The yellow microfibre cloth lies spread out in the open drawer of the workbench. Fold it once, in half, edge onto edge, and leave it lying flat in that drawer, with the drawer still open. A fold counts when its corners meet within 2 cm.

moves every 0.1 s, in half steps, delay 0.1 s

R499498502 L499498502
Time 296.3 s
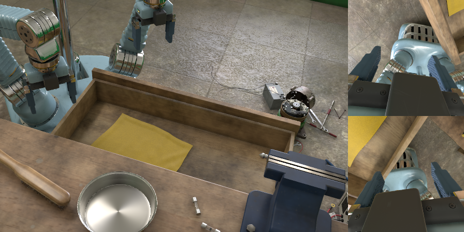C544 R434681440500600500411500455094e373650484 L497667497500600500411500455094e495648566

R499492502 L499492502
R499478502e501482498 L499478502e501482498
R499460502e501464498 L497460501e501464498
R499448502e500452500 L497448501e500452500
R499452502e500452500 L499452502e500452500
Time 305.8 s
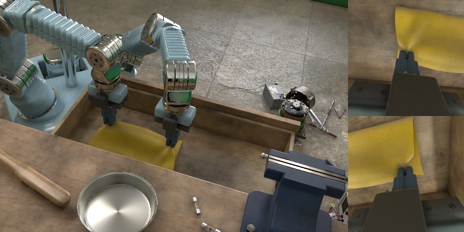C544 R469700445501600499407501536004e398641485 L513700428499600499407499537004e502662505

L504500500
hold
hold
R492510514506496501500 L507508518499494497500
R491518526512492499500 L507518538499490497500
R491526535514490498500 L508526552498488499500
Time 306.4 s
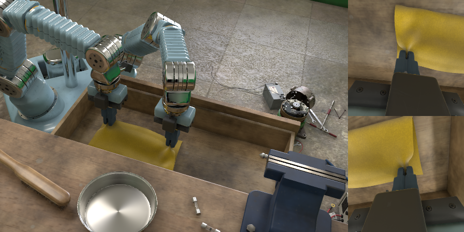C544 R469701447501600501406501535004e398641485 L513701430500600500407499536004e502661506

R494528533513492499500 L508528547498490499500
R497530521509494500500 L503528532e520484535
R500526509 L499526517501496498500
R499516502
L501506503
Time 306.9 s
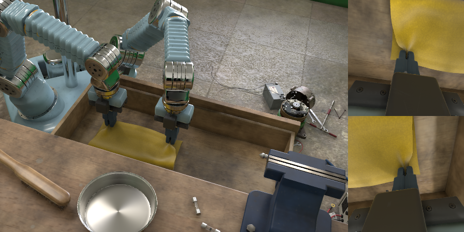C544 R469708452503600508405501530004e396640484 L513708438499600500405500530004e507654518

R497502501
hold
hold
R495498502502500501510 L502498501500500500511
R492496503502500501520 L507498499500500500520
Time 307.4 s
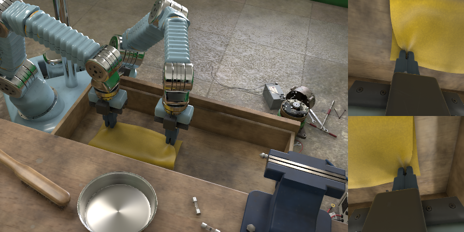C544 R469708452503600508405500530004e397641484 L513709438500600500405500530004e507654518

R489496504 L510498498
R489496506500500500511 L510498498501498498514
R487498505 L510496498
R487498505500500500506 L510496498500500500506
R488498503 L510498498
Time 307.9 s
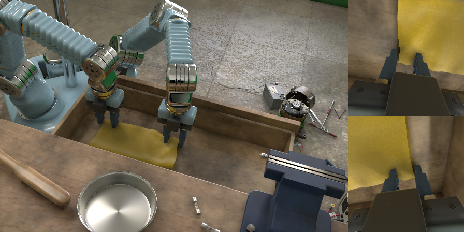C544 R467708453502600508405500530039e395640485 L516708437500600500405500530040e507655517

R489494504500500500505 L508496497498500499504
R494482504 L504482500
R497466503500500500511 L502464501500500500512
R500442504 L500440504500500500500
R499424506500500500521 L501422507500500500521
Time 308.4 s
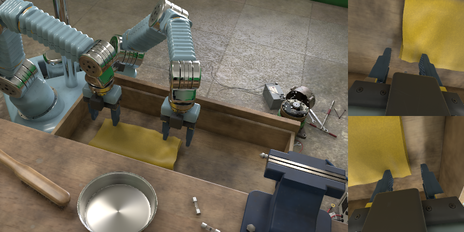C544 R465704453502600508405500530056e393639485 L517705437500600500405500530056e507656516

R502410514 L502408514
R502404521500500500524 L507404518500500500524
R502406525 L508408521
R501418522 L507420518
R502448514 L503448512
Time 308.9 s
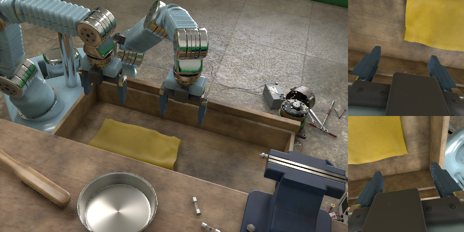C544 R466683457503600508405500530094e393639487 L519684440500600499405500530094e503656513

R501476507 L501476507
hold
hold
hold
hold
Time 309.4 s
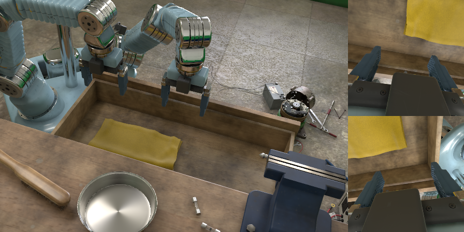C544 R466679458502600509405500530094e395639488 L520679441500600500405500530094e502657510

hold
hold
hold
hold
hold
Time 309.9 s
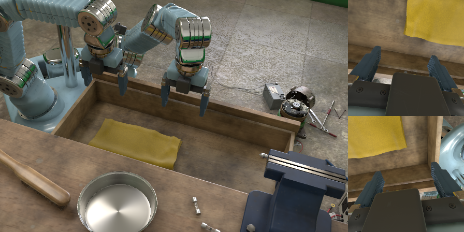C544 R466679458502600509405500530094e395639488 L520679441500600500405500530094e502657510

done
